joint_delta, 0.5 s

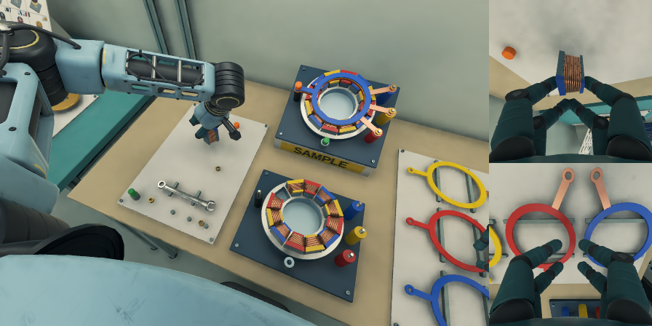R joints 113 88 -125 116 -94 79 28, 388 -395 966, 0 0 -100, -100 0 0, 21, tips 19 -19 131, 19 19 131, -19 18 131, -19 -19 131. L joints 95 49 -111 108 63 -91 39, 490 296 970, 19 46 -87, -92 39 0, 26, tips 19 22 130, 19 -21 131, -19 -6 130, -19 3 131. Torso joints 759. Base. Camera 119 26 1447, 51 21 -83, 38 -93 0

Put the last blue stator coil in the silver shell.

R500501500500500500499501t500501499i500500501m500500500r500499500 L535489539514555432522485t500475489i500538478m500534474r500466472 B500500500
